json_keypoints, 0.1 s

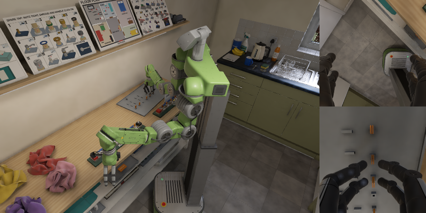R 285 -641 930, 0 0 -100, -83 55 0, 18, tips 18 -17 147, 18 17 147, -18 17 146, -18 -17 147. L 480 421 1147, 0 0 -100, 0 -100 0, 126, tips 18 74 147, 18 -74 147, -18 -74 147, -18 74 147. Base. Camera 311 1092 2068, -6 -80 -60, -100 4 5
{"right": {"points": [284.8, -640.8, 1049.8, 300.5, -651.3, 929.8, 268.6, -630.3, 929.8], "thumb": [18.2, -16.9, 146.7], "index": [18.4, 17.3, 146.9], "middle": [-18.4, 16.6, 146.4], "ring": [-18.4, -16.8, 146.6]}, "left": {"points": [480.0, 420.9, 1266.6, 479.8, 348.0, 1146.5, 479.8, 494.1, 1146.7], "thumb": [18.4, 74.0, 146.6], "index": [18.4, -74.1, 146.5], "middle": [-18.4, -74.1, 146.5], "ring": [-18.4, 74.1, 146.5]}, "base": [0.0, 0.0, 0.000]}

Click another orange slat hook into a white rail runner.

{"right": {"points": [285.1, -639.2, 1032.9, 300.7, -650.0, 912.9, 269.0, -628.8, 912.9], "index": [18.4, 17.2, 147.0], "middle": [-18.4, 16.9, 146.5], "ring": [-18.4, -17.1, 146.4]}, "left": {"points": [480.0, 420.9, 1266.6, 479.9, 347.9, 1146.5, 479.9, 494.0, 1146.6]}, "base": [-0.1, -0.1, 0.000]}
